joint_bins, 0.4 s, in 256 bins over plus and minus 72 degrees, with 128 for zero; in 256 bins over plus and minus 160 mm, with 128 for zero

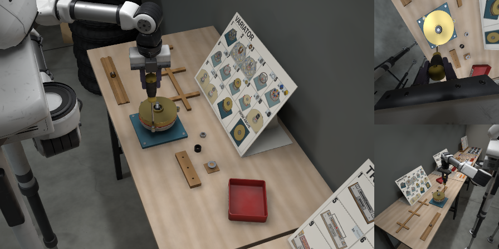R joints -99 110 69 129 62 93 68, 535 156 1095, 0 0 -100, 98 -22 0, 31. Torso joints 669. Base. Camera 248 -831 1982, 26 64 -72, 93 -36 3

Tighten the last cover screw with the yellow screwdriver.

127 129 128 129 127 127 39 0 128 128 128 128
